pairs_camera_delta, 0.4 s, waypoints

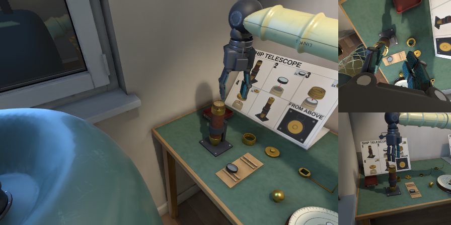R 215 -71 658, 5 82 58, 99 1 -10, 56. Base. Camera 1362, -5 -81 -58

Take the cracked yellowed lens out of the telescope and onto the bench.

position x=-42 y=+26 z=+13 rotation rx=-0.1 ry=-0.2 rz=+0.2 | base forward=+0 left=+0 turn_left=+0.0
